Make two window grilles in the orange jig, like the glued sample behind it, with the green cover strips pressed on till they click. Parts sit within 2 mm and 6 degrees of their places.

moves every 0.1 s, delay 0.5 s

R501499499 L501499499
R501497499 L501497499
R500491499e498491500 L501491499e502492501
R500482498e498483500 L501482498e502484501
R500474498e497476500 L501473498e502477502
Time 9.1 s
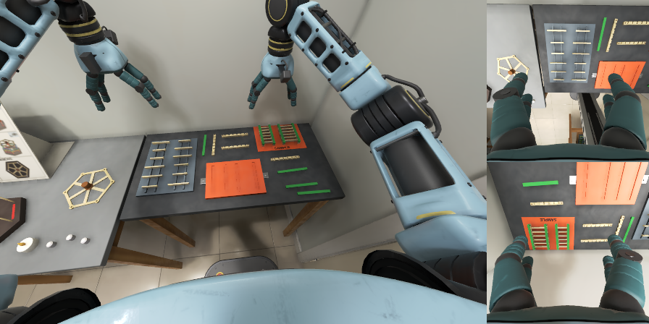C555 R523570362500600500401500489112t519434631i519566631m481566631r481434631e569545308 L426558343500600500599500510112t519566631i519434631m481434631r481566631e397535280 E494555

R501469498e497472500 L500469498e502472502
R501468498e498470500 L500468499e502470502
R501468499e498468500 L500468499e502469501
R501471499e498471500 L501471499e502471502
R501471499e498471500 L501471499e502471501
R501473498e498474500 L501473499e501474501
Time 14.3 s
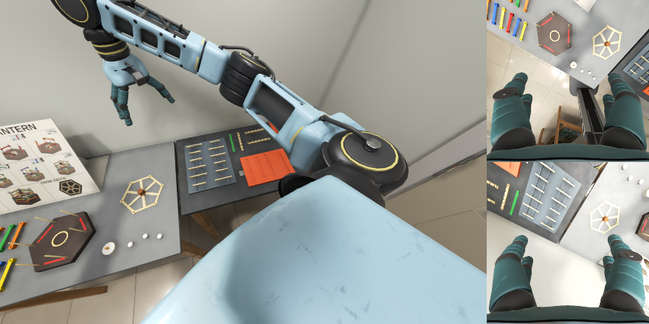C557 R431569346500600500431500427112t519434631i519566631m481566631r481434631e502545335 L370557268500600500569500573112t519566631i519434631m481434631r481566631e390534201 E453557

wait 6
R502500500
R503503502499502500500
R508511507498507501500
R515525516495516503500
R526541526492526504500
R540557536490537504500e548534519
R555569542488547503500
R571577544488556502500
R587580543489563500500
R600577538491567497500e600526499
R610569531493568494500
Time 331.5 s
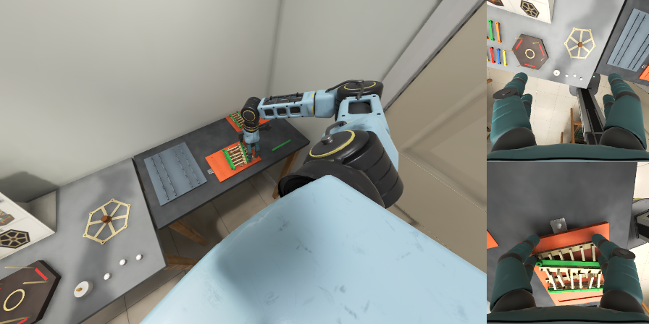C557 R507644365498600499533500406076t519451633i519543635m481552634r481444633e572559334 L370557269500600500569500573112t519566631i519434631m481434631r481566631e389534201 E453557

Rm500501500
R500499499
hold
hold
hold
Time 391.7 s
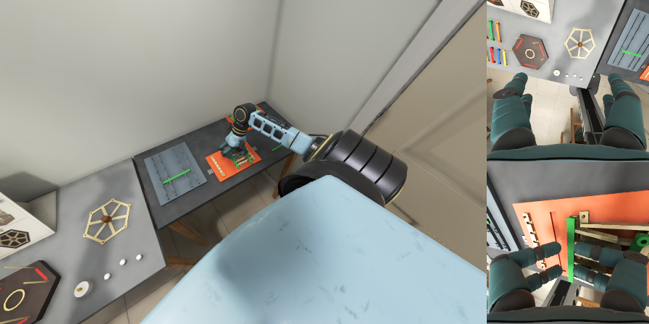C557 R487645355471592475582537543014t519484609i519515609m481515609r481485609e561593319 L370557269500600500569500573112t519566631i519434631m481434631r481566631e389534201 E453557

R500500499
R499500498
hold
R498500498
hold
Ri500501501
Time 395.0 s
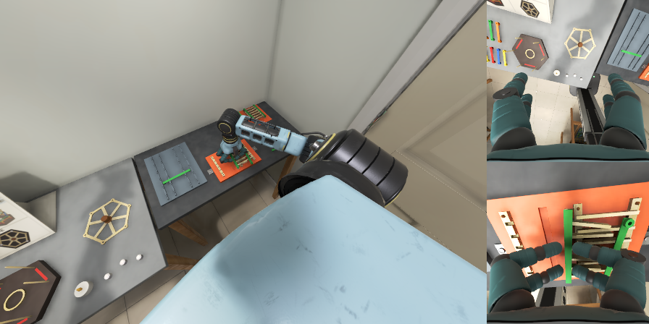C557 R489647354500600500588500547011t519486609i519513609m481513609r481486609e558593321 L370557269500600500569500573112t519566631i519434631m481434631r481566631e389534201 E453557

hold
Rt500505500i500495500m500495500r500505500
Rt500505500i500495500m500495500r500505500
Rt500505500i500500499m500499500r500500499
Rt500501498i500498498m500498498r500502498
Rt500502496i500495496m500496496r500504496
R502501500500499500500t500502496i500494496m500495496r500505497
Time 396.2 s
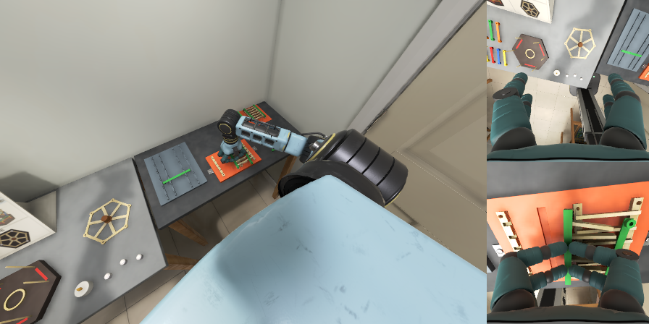C557 R489647354500600500588500547000t519492609i519508609m481508609r481492609e558593321 L370557269500600500569500573112t519566631i519434631m481434631r481566631e389534202 E453557

R502500500500498500500
R503500501500497500500
R503500501500496500500
R503499501500496500500
R503499501500496500500
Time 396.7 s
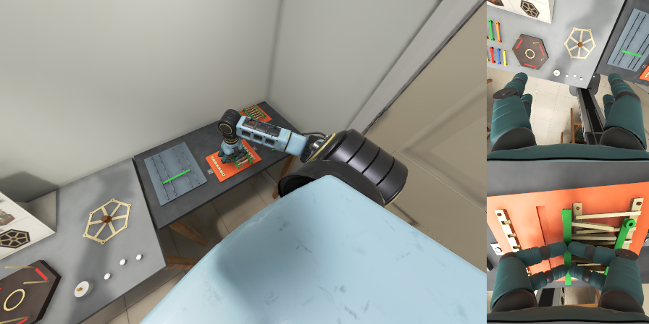C557 R489647354500600500588500548000t519491609i519508609m481508609r481492609e558592321 L370557269500600500569500573112t519566631i519434631m481434631r481566631e389534201 E453557

hold
R502499500500498500500
hold
hold
hold
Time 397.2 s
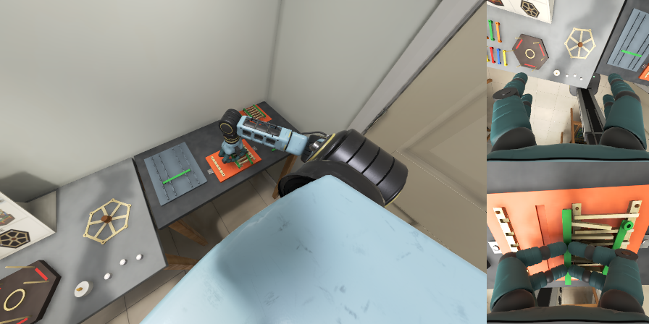C557 R490647354500600500586500551000t519491609i519508609m481508609r481492609e559592321 L370557269500600500569500573112t519566631i519434631m481434631r481566631e389534202 E453557

Rt500503498i500496497m500496497r500504497
Rt500501499i500499499m500499499r500501499
R500500499t500499500i500501500m500501500r500499500
Rt500496500i500504500m500504500r500496500
Rt500494500i500506500m500506500r500494500
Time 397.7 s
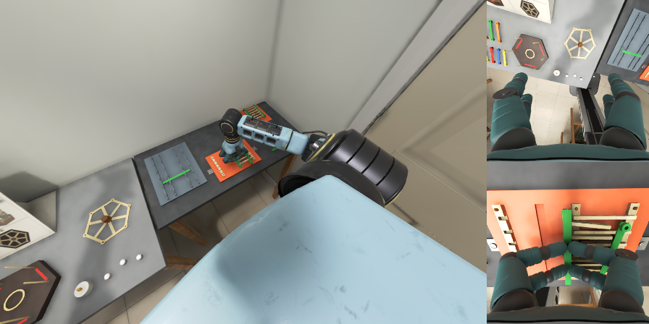C557 R490647354500600500584500554000t519492609i519508609m481508609r481492609e559592322 L370557269500600500569500573112t519566631i519434631m481434631r481566631e389534201 E453557

R501500499t500496500i500505500m500505500r500495500
Rt500498500
hold
hold
hold
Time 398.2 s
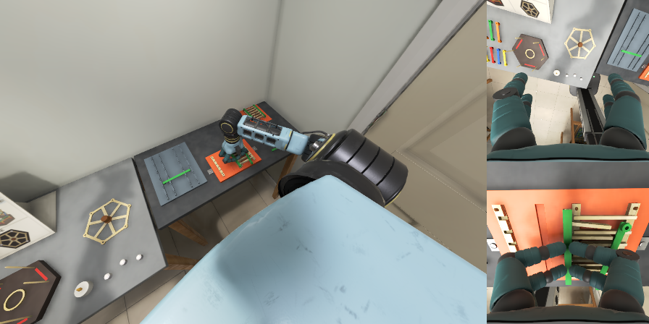C557 R490647354500600500584500554004t519489609i519510609m481510609r481490609e559592322 L370557269500600500569500573112t519566631i519434631m481434631r481566631e389534201 E453557

R501498500
R502493501499500501500
R504488503497500503500
R510488507492499508500
R516491512488499512500
R522496516485499515500
R523498518484499515500
R520502517486499514500
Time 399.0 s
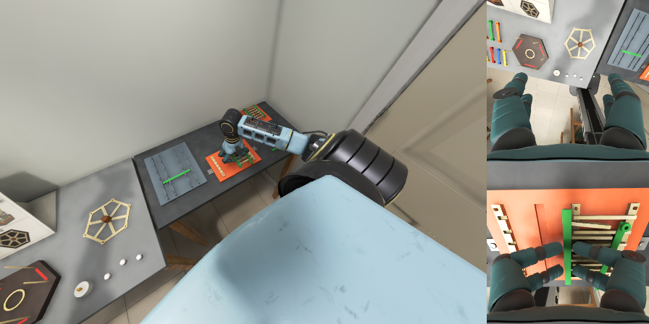C557 R491647354500600500584500554011t519486609i519514609m481514609r481486609e559591322 L370557269500600500569500573112t519566631i519434631m481434631r481566631e389534201 E453557

R515504513489500511500
R509504508493500507500
hold
hold
hold
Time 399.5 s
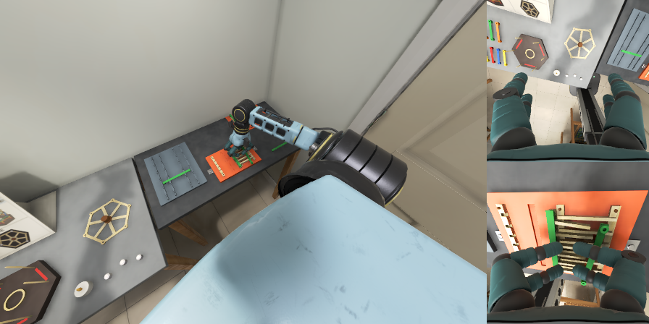C557 R496644359486598485582520553011t519486609i519514609m481514609r481486609e565589321 L370557269500600500569500573112t519566631i519434631m481434631r481566631e389534201 E453557

hold
R501500499502500497500
R501501499504500494500
R501503498506500491500
R501503498507500490500
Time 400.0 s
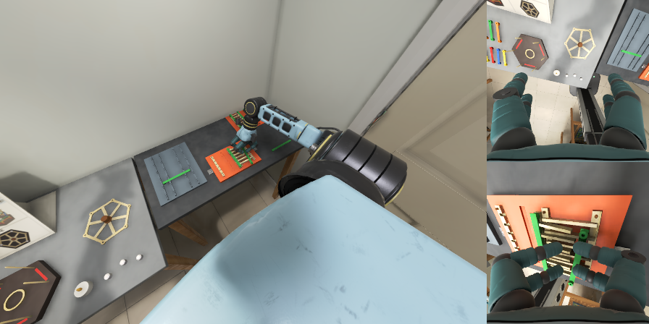C557 R499645362476594474579534551011t519486609i519514609m481514609r481486609e565589321 L370557269500600500569500573112t519566631i519434631m481434631r481566631e389534201 E453557

hold
R500501499
R500500499501500498500
hold
hold
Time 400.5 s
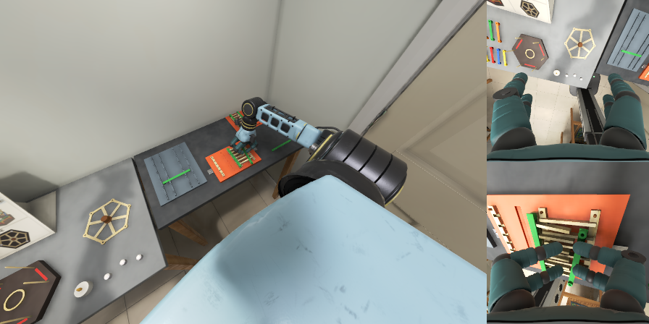C557 R500646362482596478581527552011t519486609i519514609m481514609r481486609e565588322 L370557269500600500569500573112t519566631i519434631m481434631r481566631e389534201 E453557

hold
R499500498
R498500498
R498499497
R498499498
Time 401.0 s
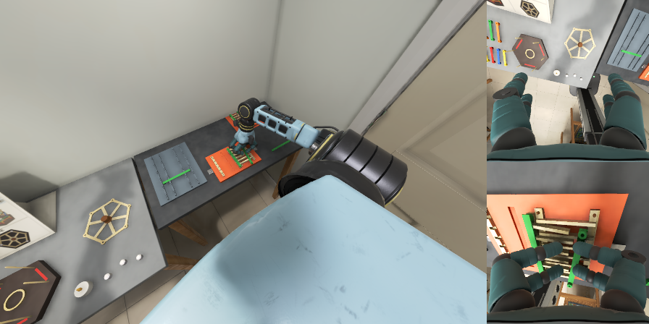C557 R500646362488597481582521553011t519486609i519514609m481514609r481486609e564588322 L370557269500600500569500573112t519566631i519434631m481434631r481566631e389534201 E453557

R498499498
R498499498
R498499498
R498499498
hold
hold
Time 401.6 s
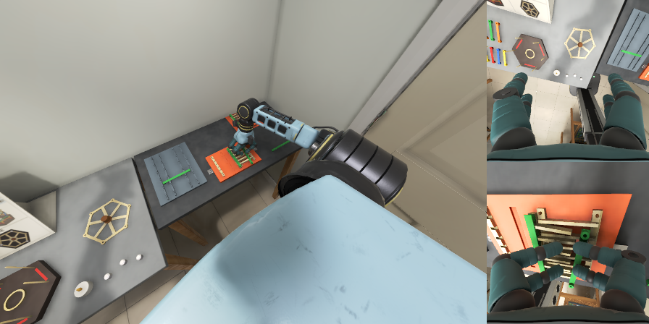C557 R499647362488597481582521553011t519486609i519514609m481514609r481486609e564588322 L370557269500600500569500573112t519566631i519434631m481434631r481566631e389534201 E453557

hold
R500500498
hold
R499500498
hold
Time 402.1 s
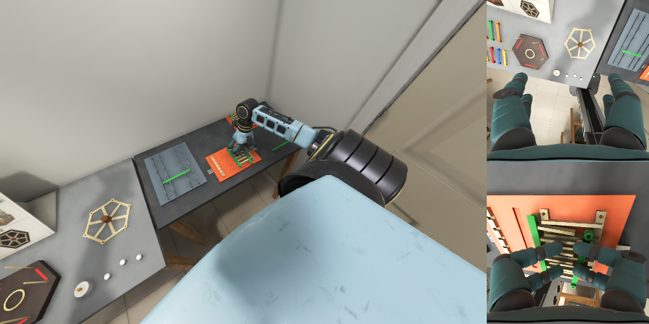C557 R498646361488597481582521553011t519486609i519514609m481514609r481486609e563589322 L370557269500600500569500573112t519566631i519434631m481434631r481566631e389534201 E453557

R499499498
hold
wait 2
R501499500
R501498500501500500500
R498495497503500498500
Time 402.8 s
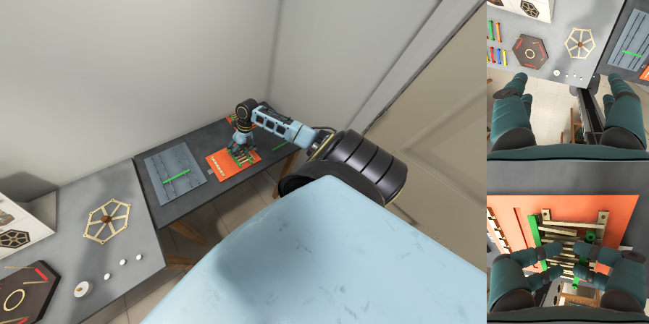C557 R498647361488597481582521553011t519486609i519514609m481514609r481486609e563589322 L370557269500600500569500573112t519566631i519434631m481434631r481566631e389534201 E453557

R494493493506500496500
R488493487510500493500
R483495483513499492500
R481499482513499492500
R482503484511499493500
R488503489507500495500
hold
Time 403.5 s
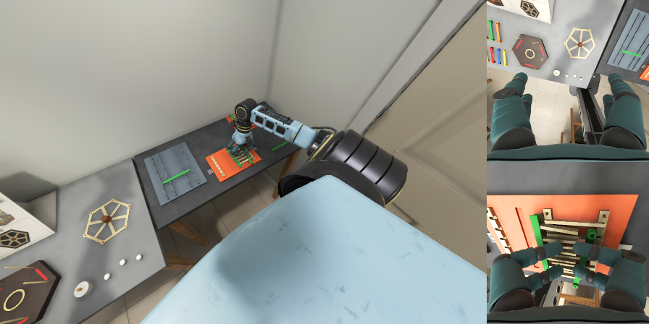C557 R497646360489598484583518553011t519486609i519514609m481514609r481486609e563589322 L370557269500600500569500573112t519566631i519434631m481434631r481566631e389534201 E453557

hold
R500500498501500500500
hold
hold
R500501499
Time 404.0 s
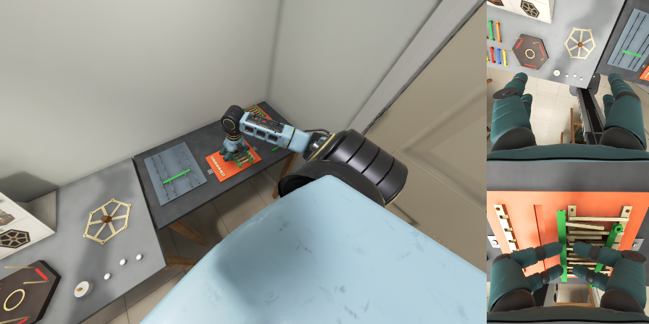C557 R491646355499600499583501556011t519486609i519514609m481514609r481486609e560591322 L370557269500600500569500573112t519566631i519434631m481434631r481566631e389534201 E453557

R500502499500499500500e499498502
R500503499
R500504499
hold
hold
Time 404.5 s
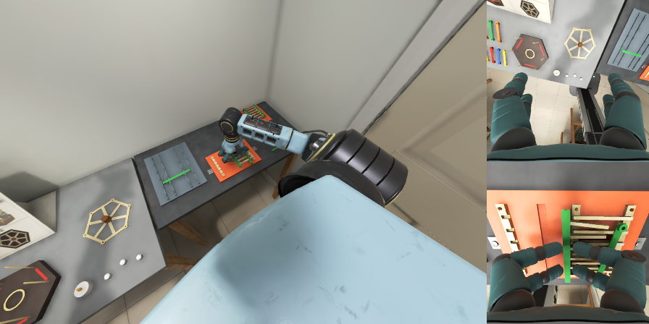C557 R490646354500600500583500555011t519486609i519514609m481514609r481486609e559591322 L370557269500600500569500573112t519566631i519434631m481434631r481566631e389534201 E453557

hold
hold
R501499499t500505500i500495500m500495500r500505500
hold
Rt500505500i500495500m500495500r500505500
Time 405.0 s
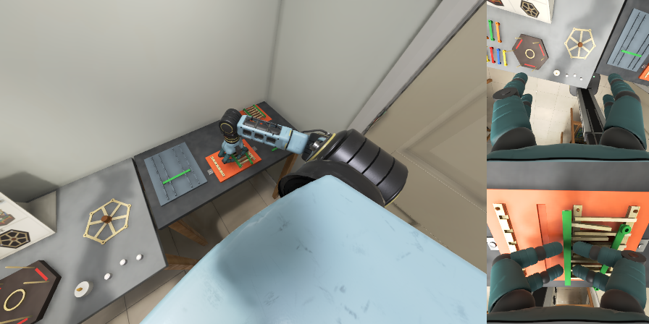C557 R490647354500600500583500556011t519486609i519514609m481514609r481486609e559591322 L370558269500600500569500573112t519566631i519434631m481434631r481566631e389534201 E453557

R501499499t500505500i500495500m500495500r500505500
Rt500505500i500495500m500495500r500505500
Rt500500499i500499500m500499500r500501500
Rt500502497i500497497m500498497r500503497
Rt500504496i500495495m500495496r500505495
Rm500495496r500506495
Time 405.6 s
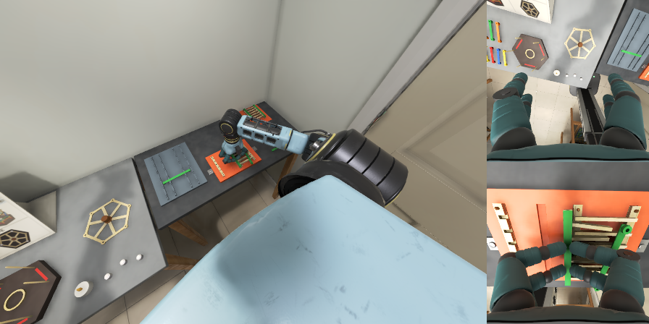C557 R490647354500600500583500556002t519491609i519509609m481509609r481491609e559591322 L370558269500600500569500573112t519566631i519434631m481434631r481566631e389534201 E453557

hold
hold
R501499500500501500500
R502499500500502500500
hold
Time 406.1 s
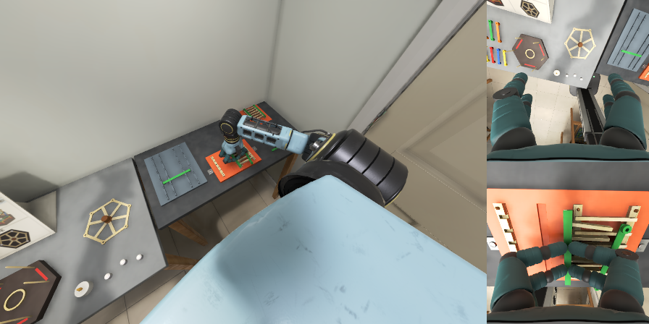C557 R490647354500600500583500556000t519492609i519508609m481508609r481492609e559591322 L370558269500600500569500573112t519566631i519434631m481434631r481566631e389534201 E453557

hold
R501498499
R501497499501500498500
R501496499503500496500
R500494499504500494500
